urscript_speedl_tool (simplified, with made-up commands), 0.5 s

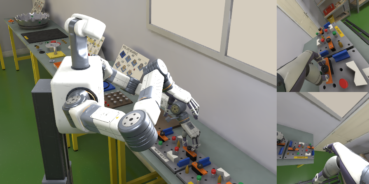R 164 672 1152, 0 100 0, 100 0 0, 96, tips 15 -12 123, 21 106 124, 4 106 125, -13 107 122, -28 104 102. L 269 1061 1469, 0 100 0, -68 0 73, 36, tips 15 -21 125, 23 -72 126, 6 -73 126, -10 -40 66, -21 -40 59. Base. Camera 1126, 0 44 90, 100 1 0

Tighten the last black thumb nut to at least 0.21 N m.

right: speedl(in_tool([0.000, 0.000, 0.000, 0.00, 0.00, 0.00]), a=5)
right: rq_move(0)
right: set_thumb([0.000, 0.000, 0.000])
right: set_index([0.000, 0.000, 0.000])
right: set_middle([0.000, 0.000, 0.000])
right: set_ring([0.000, 0.000, 0.000])
right: set_little([0.000, 0.000, 0.000])
left: speedl(in_tool([0.000, 0.000, 0.001, 0.00, -0.01, -1.77]), a=5)
left: rq_move(158)
left: set_thumb([0.000, 0.000, 0.000])
left: set_index([0.000, 0.000, 0.000])
left: set_middle([0.000, 0.000, 0.000])
left: set_ring([0.000, 0.000, 0.000])
left: set_little([-0.002, 0.002, 0.001])
set_base([0.000, 0.000, 0.000])
